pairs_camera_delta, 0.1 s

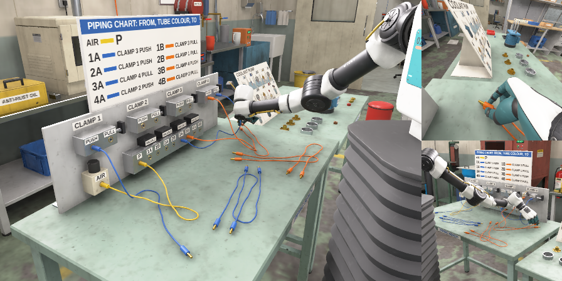R 143 -81 1484, -30 68 67, 77 -24 59, 1, tips 15 36 124, 16 58 126, 6 45 63, -10 42 56, -22 41 51. Base. Camera 528, 1 -92 -38

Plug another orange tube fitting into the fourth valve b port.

position x=+10 y=-7 z=-12 grip=-1 thumb thumb_x=+2 thumb_y=+12 thumb_z=-4 index index_x=+2 index_y=-11 index_z=-4 middle middle_x=+0 middle_y=+0 middle_z=+0 ring ring_x=+0 ring_y=+0 ring_z=+0 little little_x=+0 little_y=+0 little_z=+0 | base forward=+0 left=+0 turn_left=+0.0
